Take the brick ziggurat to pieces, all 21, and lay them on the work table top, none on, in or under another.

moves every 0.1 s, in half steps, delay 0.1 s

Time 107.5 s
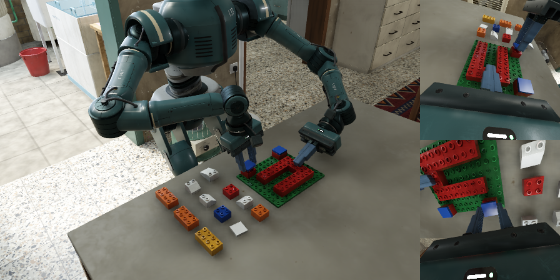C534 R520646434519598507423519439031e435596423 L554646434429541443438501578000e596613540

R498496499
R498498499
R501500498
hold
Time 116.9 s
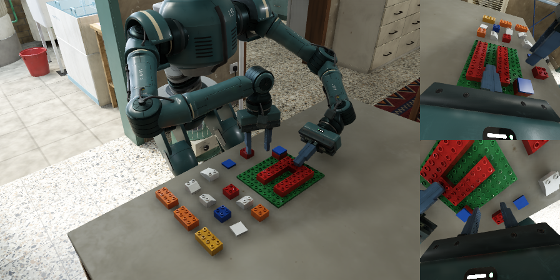C534 R528642445502600496402501482045e457597423 L554646434429541443438501578000e596613540

R519500463502538501500
R519500463502538501500
R521498464501536498500
R522496462501536498500
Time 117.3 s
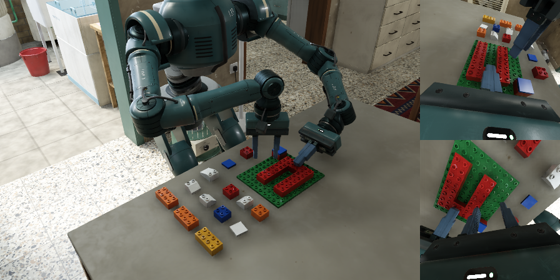C534 R532642437501600496401501511045e460597423 L554646434429541443438501578000e596613540

R521498464502538501500
R521500464502538501500
R520500461503538499500
R521500459501538498500
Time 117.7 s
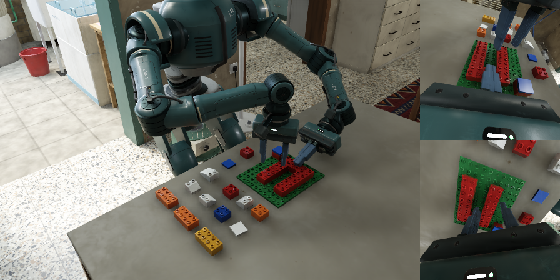C534 R537641430500600497408501538045e463596424 L554646434429541443438501578000e596613540

R520502461500536500500
R522502462502536501500
R519504467503538499500
R515510472501536498500
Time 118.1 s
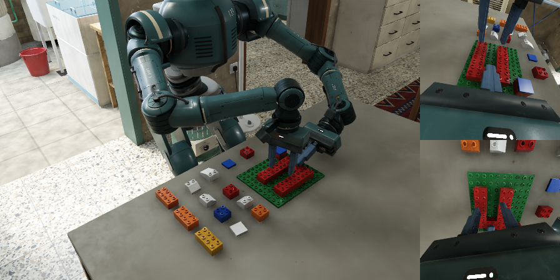C534 R541641422500600499422501562045e467596425 L554646434429541443438501578000e596613540

R510524480500528500500
R509536487500520500500
R505538494500510500500
R501534498500504500500
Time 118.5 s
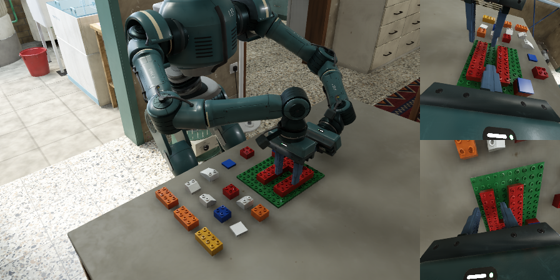C534 R544645417500600499437501578045e470597426 L554646434429541443438501578000e596613540

R500528500
R500526500
R501516498
R501506498
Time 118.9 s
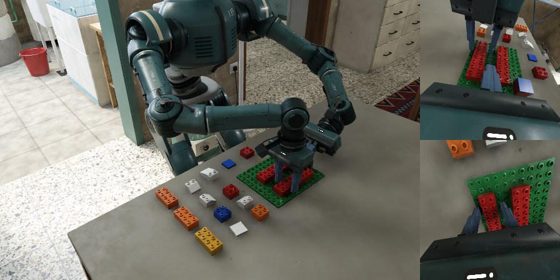C534 R543651417500600499439501579045e469600427 L554646434429541443438501578000e596613540

hold
hold
R501502498500500500492
R502502496500500500460
R502504496500500500460
